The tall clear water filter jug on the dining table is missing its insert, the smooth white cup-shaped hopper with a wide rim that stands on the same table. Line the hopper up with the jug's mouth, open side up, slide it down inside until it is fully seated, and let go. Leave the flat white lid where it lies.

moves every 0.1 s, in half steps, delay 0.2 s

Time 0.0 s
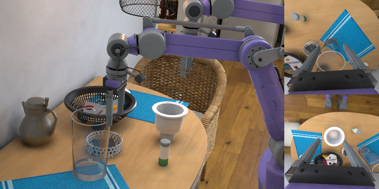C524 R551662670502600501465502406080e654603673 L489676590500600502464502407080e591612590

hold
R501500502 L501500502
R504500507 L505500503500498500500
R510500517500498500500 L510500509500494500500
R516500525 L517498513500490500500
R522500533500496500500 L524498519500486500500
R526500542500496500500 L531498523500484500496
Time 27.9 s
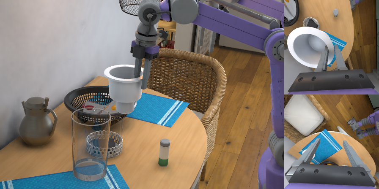C524 R579662750501600503539502408080e648604672 L505649598492600504580509441019e608606590

L452498494501480502500
L455498497501484502500
L459498498499486502500
L461498498500488500500
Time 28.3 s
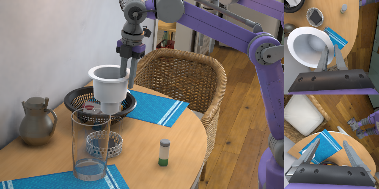C524 R579662750501600503539502408080e648604672 L496648597492600503588508453019e596610590

L466498497500492500500
L472498497499494502500
L478498498
L484500500
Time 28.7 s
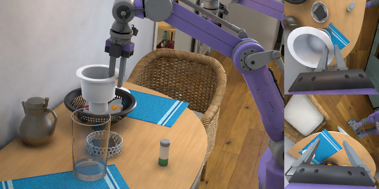C524 R579662750501600503539502408080e648604672 L486648596492600502592508463019e585616590

L490500499
hold
L498498499
hold
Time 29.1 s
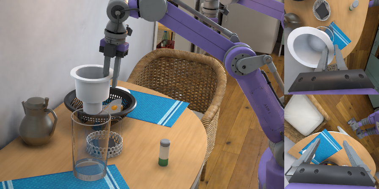C524 R579662750501600503539502408080e648604672 L482648596491600502593509464019e580619590

hold
L500502500
L500504500
L500510500
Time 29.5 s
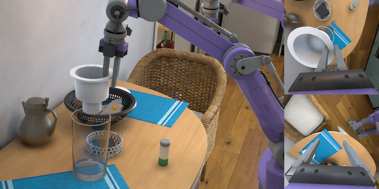C524 R579662750501600503539502408080e648604672 L482648596491600502593509464019e580619590

L500516500499500502500
L500520500
L500522500
L500526500
